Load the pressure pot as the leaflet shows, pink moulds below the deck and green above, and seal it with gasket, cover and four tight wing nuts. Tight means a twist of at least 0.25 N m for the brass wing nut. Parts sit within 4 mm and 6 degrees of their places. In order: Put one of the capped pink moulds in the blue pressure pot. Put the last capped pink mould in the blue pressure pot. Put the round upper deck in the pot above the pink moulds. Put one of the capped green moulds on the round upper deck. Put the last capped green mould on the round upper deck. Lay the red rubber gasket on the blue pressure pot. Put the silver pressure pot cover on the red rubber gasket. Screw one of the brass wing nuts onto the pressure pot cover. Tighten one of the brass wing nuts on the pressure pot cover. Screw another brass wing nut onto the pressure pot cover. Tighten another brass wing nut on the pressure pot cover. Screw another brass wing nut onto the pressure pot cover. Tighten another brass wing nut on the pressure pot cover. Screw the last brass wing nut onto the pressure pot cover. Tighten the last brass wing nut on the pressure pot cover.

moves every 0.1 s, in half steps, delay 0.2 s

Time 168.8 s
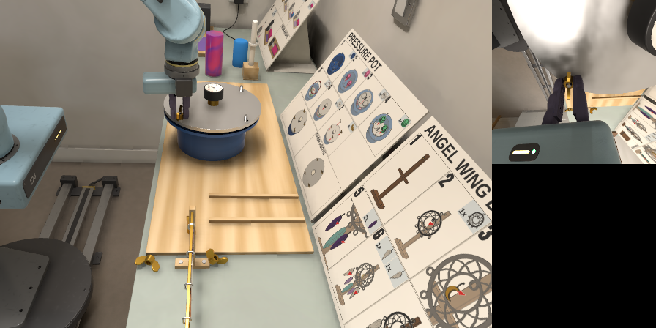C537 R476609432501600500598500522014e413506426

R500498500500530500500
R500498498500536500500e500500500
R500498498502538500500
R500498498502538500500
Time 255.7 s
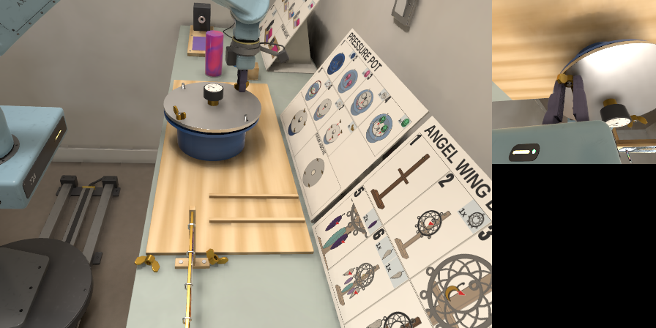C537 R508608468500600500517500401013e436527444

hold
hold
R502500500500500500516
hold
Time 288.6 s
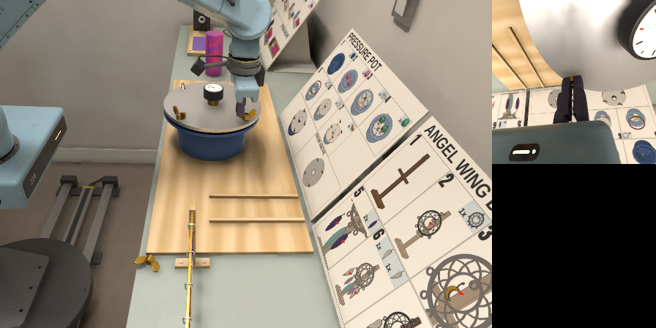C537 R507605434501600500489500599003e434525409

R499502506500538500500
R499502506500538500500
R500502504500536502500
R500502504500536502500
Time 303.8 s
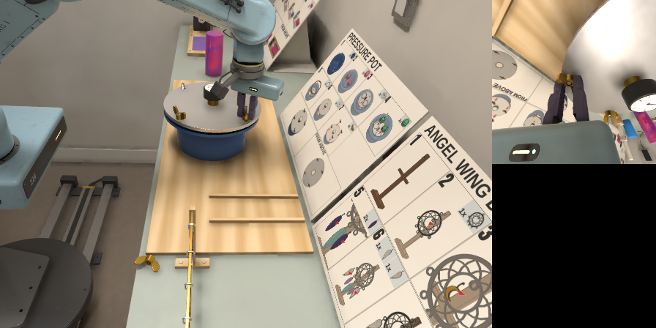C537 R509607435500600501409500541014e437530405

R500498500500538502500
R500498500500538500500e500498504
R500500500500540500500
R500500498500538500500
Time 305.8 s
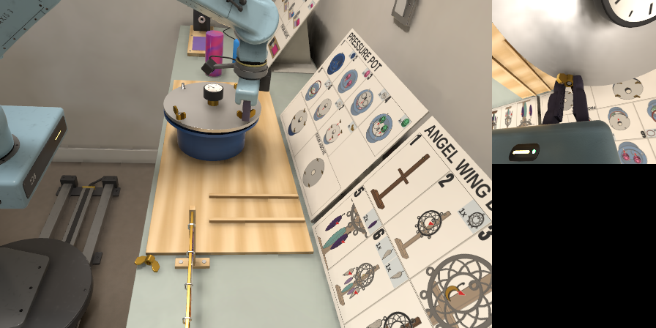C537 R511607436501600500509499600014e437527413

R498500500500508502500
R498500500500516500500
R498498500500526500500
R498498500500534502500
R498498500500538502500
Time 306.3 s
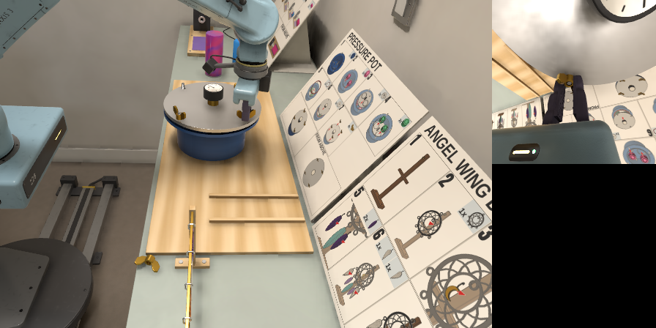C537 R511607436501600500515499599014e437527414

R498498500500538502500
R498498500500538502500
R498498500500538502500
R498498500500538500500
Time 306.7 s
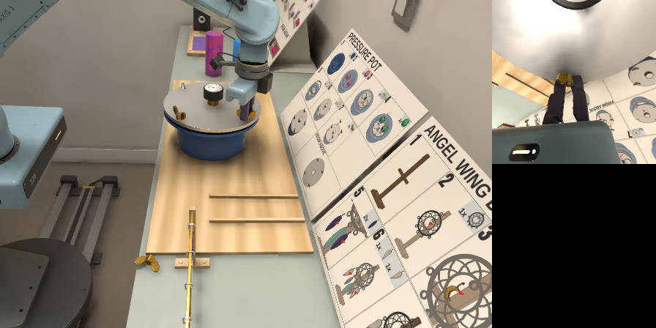C537 R511607436501600500541499591014e437527416

R498498500500538500500
R498498500500538502500
R498498500502538502500
R498498500502538500500
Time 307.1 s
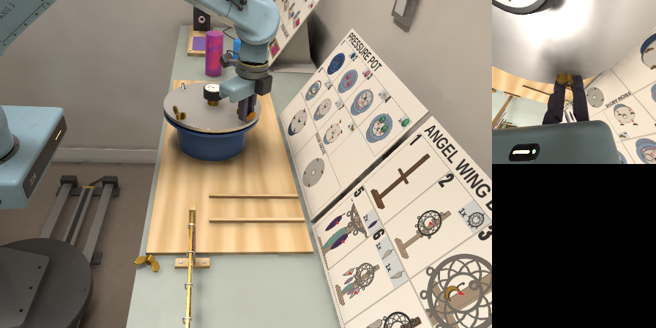C537 R512607435501600500567499574013e437526418

R498498500500538500500
R500498500500538502500e502500504
R500498500500538502500
R500498500500540500500
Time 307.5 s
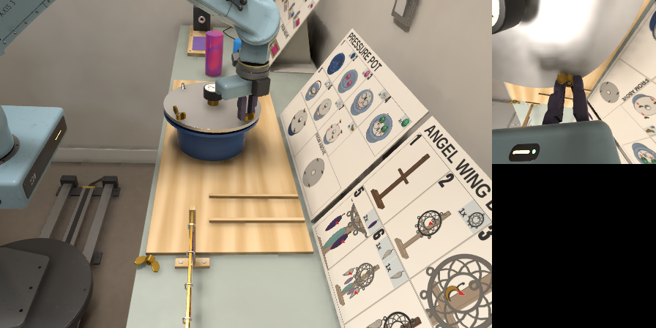C537 R512607435501600500585499552014e437526420

R498498498500538500500
R498498498500538500500
R500498500500538500500
R500498500500538500500
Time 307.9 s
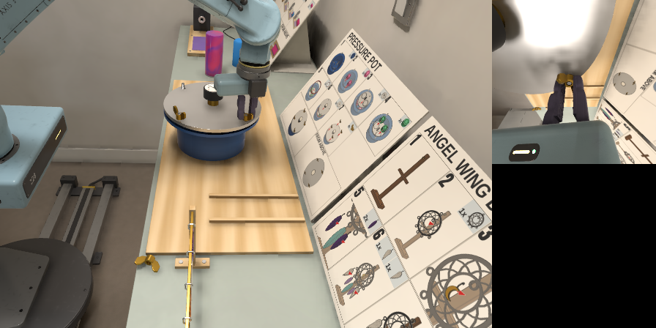C537 R512607434501600500597499525014e437526421

R498498500500538500500
R498498500500538500500
R498498500500538500500
R498498500500538500500
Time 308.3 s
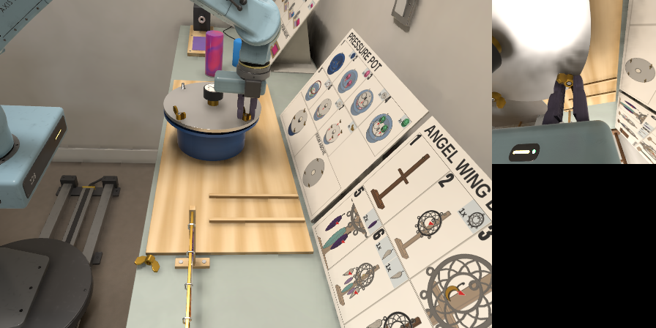C537 R512607434501600500600499497014e437525424

R498498500500536500500
R498498500502536500500
R498498500502538500500
R498498500500538500500e498500504
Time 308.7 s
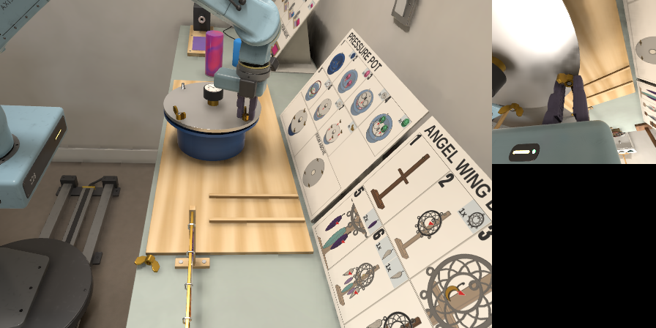C537 R512607433500600499596499472014e437525426

R498498500500538500500
R498498500500538500500
R498498500500538500500
R498498500500538500500
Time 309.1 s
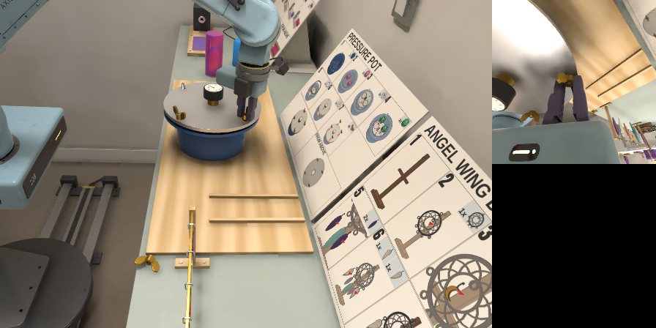C537 R511608433500600500582499443014e436525427

R498496500500536500500
R498498498500536500500
R498498498500538500500
R500498500500538500500
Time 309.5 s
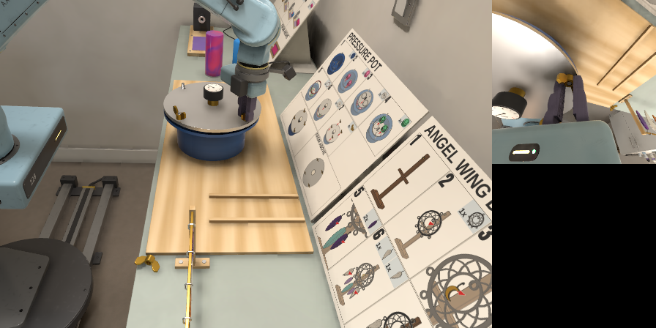C537 R511608433500600499563499423014e436525430

R500498500500536500500
R500498500500538500500
R500498500500538500500
R498498500500538498500
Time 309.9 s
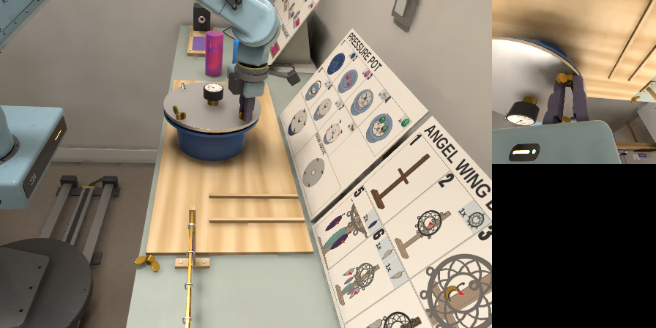C537 R511608433500600499542500409014e436525432

R498498500500536498500e498496504
R498498500500538500500
R498498500500536500500
R498498500500530500500
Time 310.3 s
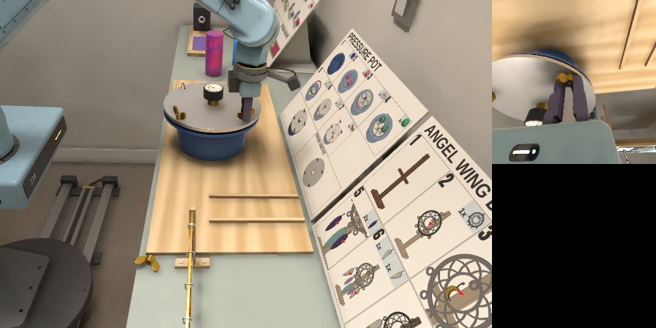C537 R510608433500600500511500401014e435524434

R500498500500520500500
R500498500500512500500
hold
hold
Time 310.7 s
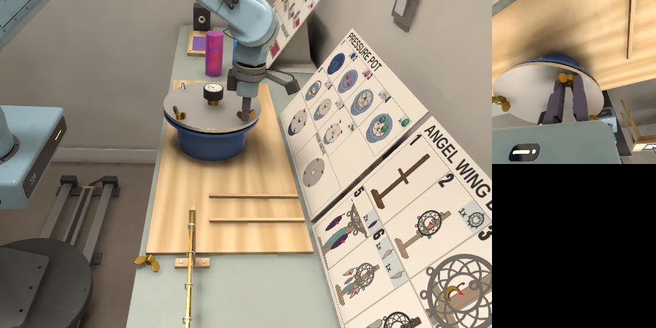C537 R510608433500600500492500400014e435524436

R502498500500498500516
hold
R500498500
hold
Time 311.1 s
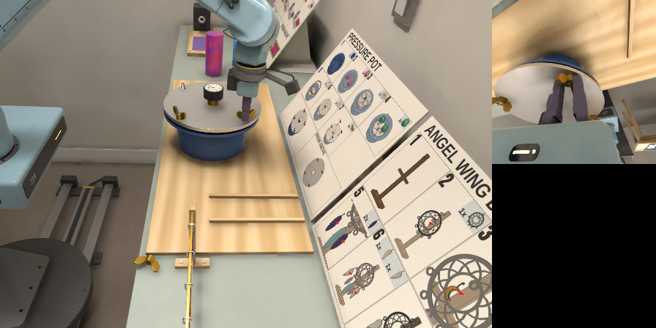C537 R510607432500600500491500400019e435524436

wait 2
R500496500
R498492498
R498482496
R499474494
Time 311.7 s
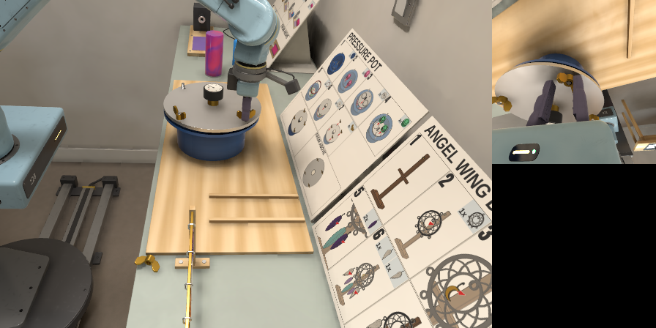C537 R510607432500600500491500400030e435524436

R500474496
R500480500500494500500
R500492500500458500500
R500498500500418500500
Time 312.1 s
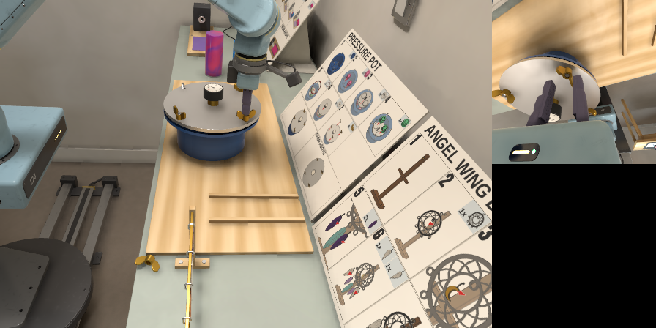C537 R510603432500600500491500400030e433522436

R500500500500398500500
R500500500500394500500e500498466
R500500500500394500500
R500500500500396500500
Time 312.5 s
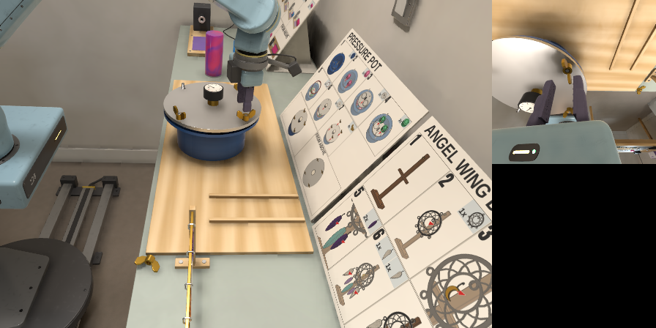C537 R510601432500600500541500409030e433522432

R500500502500396500500
R500500500500398500500
R500500500500396502500
R500500502500396502500e504506468
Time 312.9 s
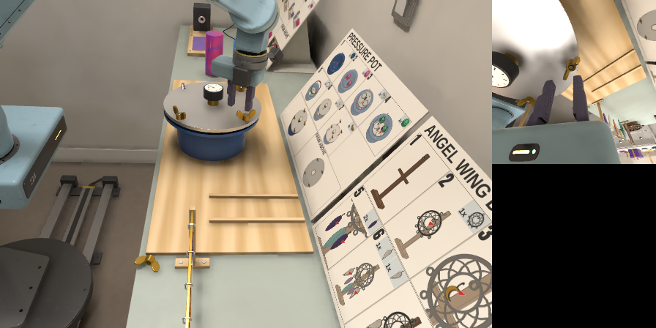C537 R510601432501600500590499456030e433522425

R500500500500394500500
R500500498500396500500
R500500500500398500500
R500500500500398500500
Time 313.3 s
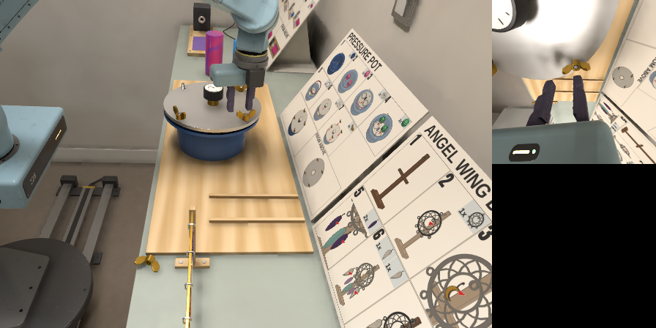C537 R510601432500600500591500542030e434523419

R500500500500396498500
R500500500500396498500e503510472
R500500500500396500500
R500502500498396500500
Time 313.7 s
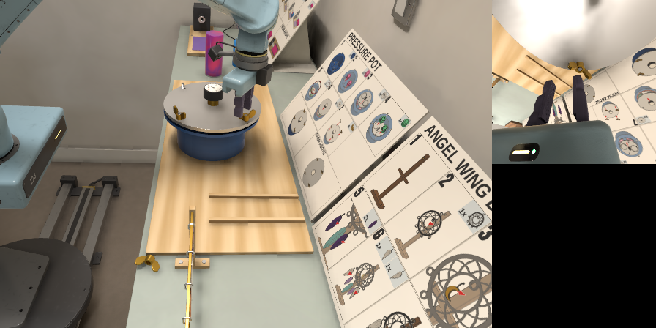C537 R510601432500600501535499594030e434524414

R502502500498394500500
R500500500500396500500
R500500500500396500500e503510474
R500500500500396500500
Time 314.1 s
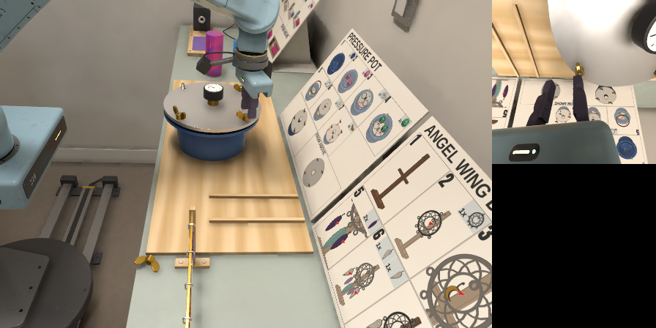C537 R510601432500600500457500591030e435526409

R500500500500396500500
R500498500500394500500
R500500500500396500500
R500500498500396500500e505514476
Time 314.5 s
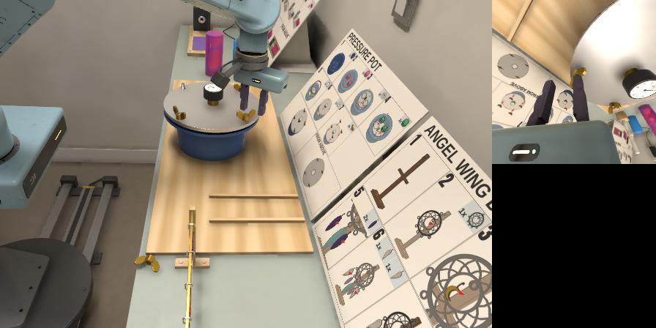C537 R510601432500600500406500534030e436528405

R500500498500396500500
R500500500502398500500
R500500502502400500500
R500500500500400500500
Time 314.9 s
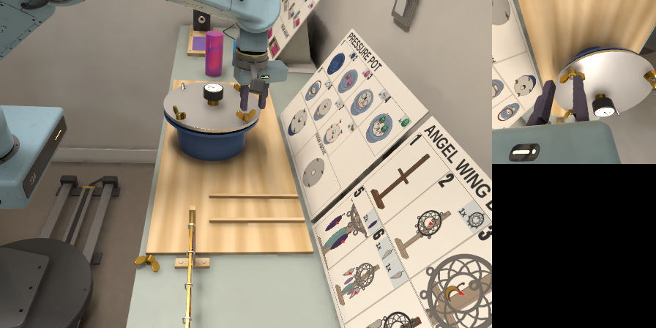C537 R510601431500600500410500457030e437531400

R500500500500400500500
R500502500500404500500e504514484
R500504498500434500500
R500508500
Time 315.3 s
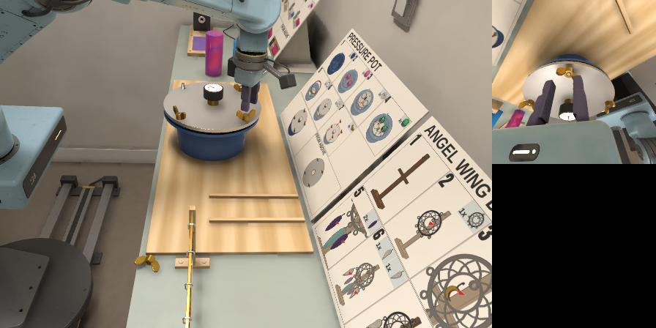C537 R510601432500600500456500410030e437533398

R500516502500496500500
R500526502
R502526502
R500522502
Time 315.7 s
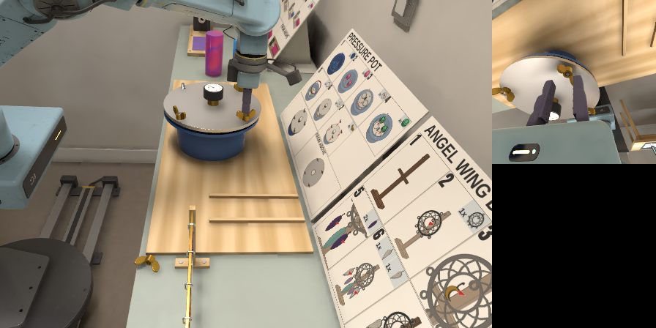C537 R510602432500600500493500400030e438535396

R500514502
R500508502
hold
hold
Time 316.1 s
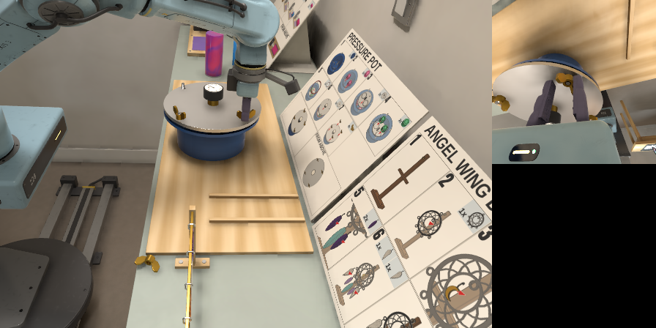C537 R510608432500600500493500400030e439536396

hold
R500500500500500500470
hold
hold
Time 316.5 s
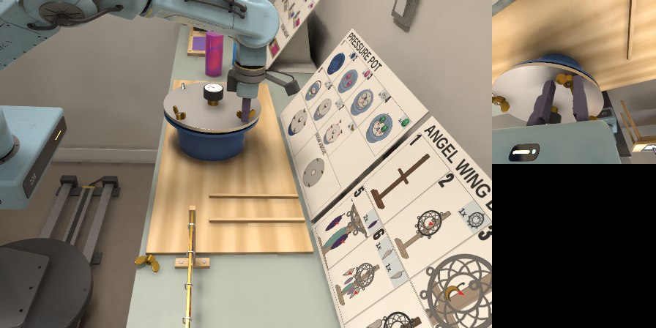C537 R510608432500600500493500400029e440537396

hold
hold
hold
hold
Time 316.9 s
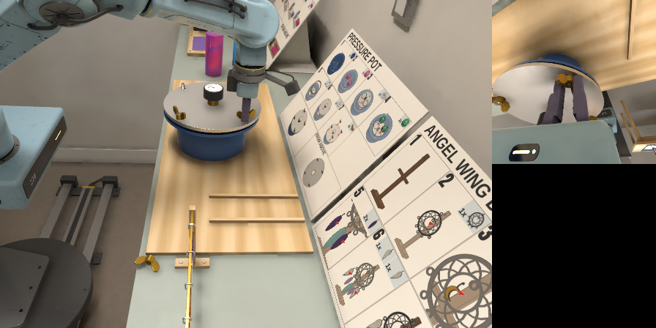C537 R510608433500600500493500400014e440537396

hold
R500500500500508500500
R498500500500516500500
R498500500500526500500
R498500500500534500500
R498500500500538500500
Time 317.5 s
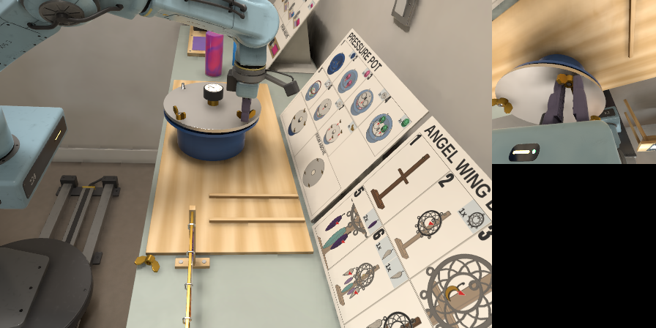C537 R510608433500600500487500401014e439536396

R498500500500538500500e500498500
R498500500500538500500
R498500500500540500500
R498498500500538500500
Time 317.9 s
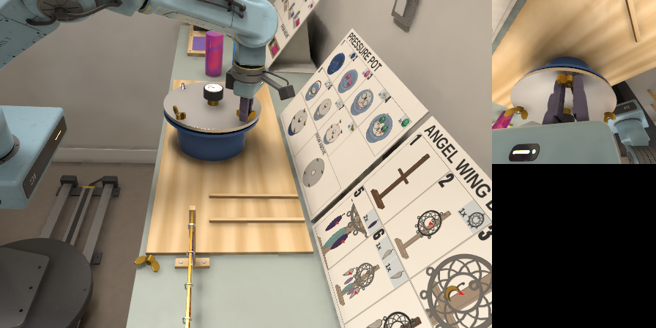C537 R509608433500600500462500408014e439535397

R498498500500538500500
R498500500500538500500
R498500500500538500500
R498500500500538500500
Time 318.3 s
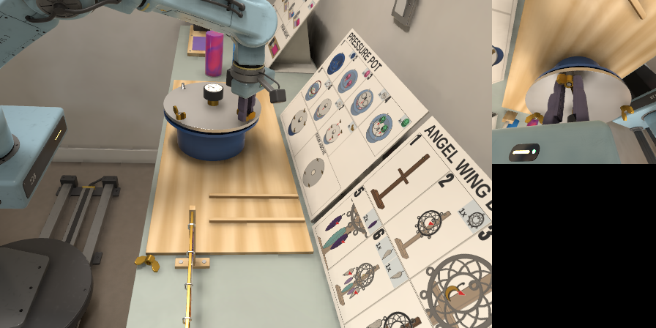C537 R509608433500600500437500422014e439534398

R498500500500538500500
R498500500500538500500
R498500500500538500500e500498502
R498500500500538500500
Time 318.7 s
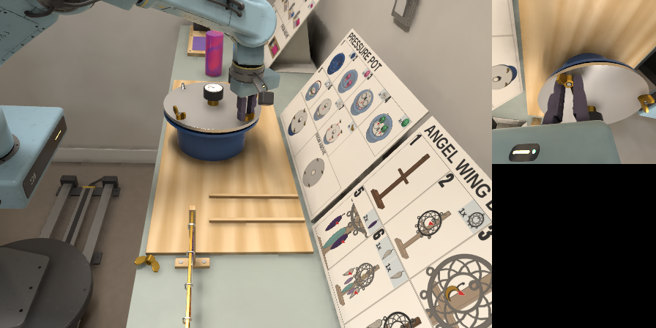C537 R509608433500600500417500444014e438533399

R498500500500538500500
R500500500500538500500
R500500500500538500500
R500500500500538500500
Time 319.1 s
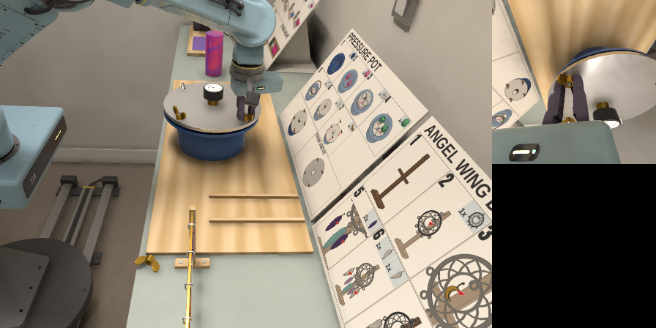C537 R509608434500600500405500469014e438532400

R500498500500538500500
R500500500500538500500
R500500500500538500500
R500498500500538500500e500498504
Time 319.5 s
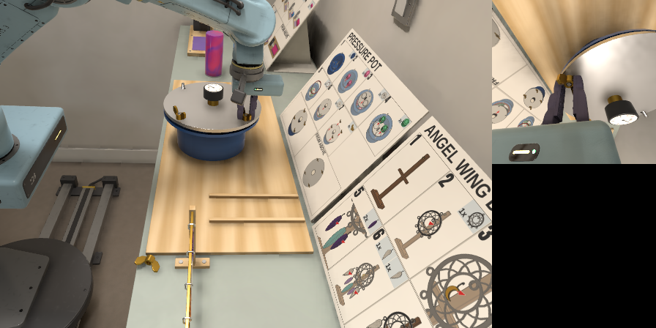C537 R509608434500600501400500497014e438531402

R500498500500540500500
R500498500500540500500
R500498500500538502500
R500498500500538502500
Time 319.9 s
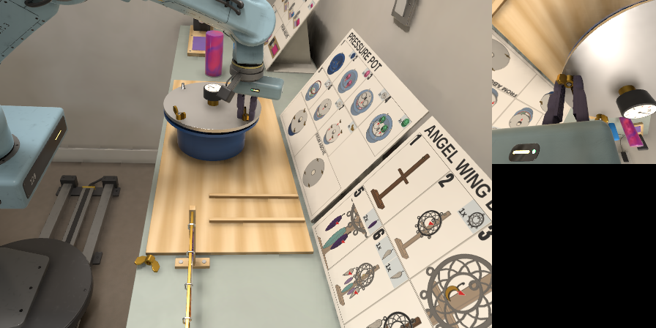C537 R509608435500600501403500525014e437530404

R500498500500538500500
R500498500498538500500
R500498500498538500500
R500498500500538500500
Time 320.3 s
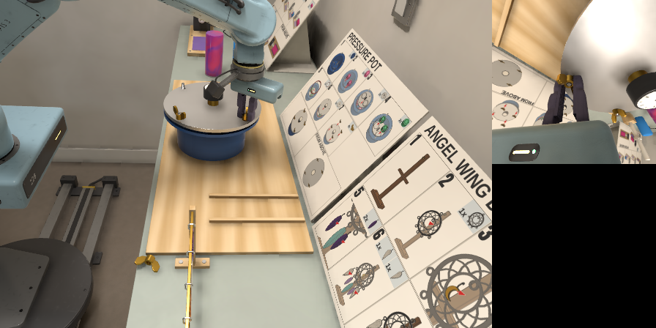C537 R509608435500600501413500549014e437529406

R500498500500538500500
R500498500500538500500e502500504
R500498500500538500500
R500498500500538500500
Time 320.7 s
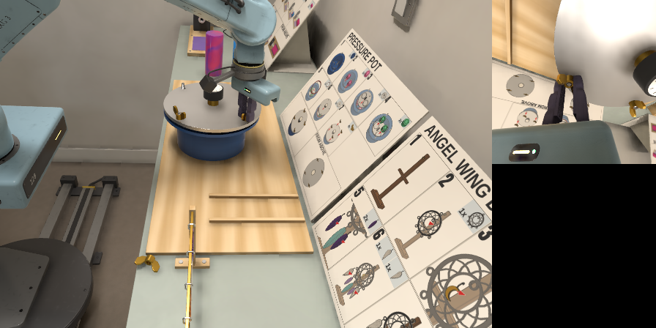C537 R509608436500600501432500574014e437529408

R500498500500538502500
R500498500500538502500
R500498500500538500500
R498498500500538500500
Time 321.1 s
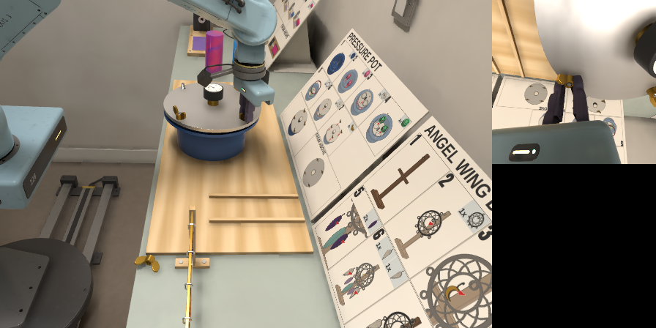C537 R510608436500600501456500590014e437528410

R498498498500538500500
R498498498500538502500
R498498498500536502500
R498498498500530502500
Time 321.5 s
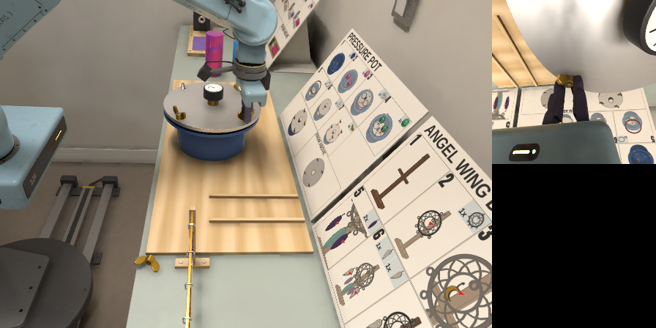C537 R510608436501600501483499599014e437528412

R498498498500522500500
R498498498500512500500
hold
hold
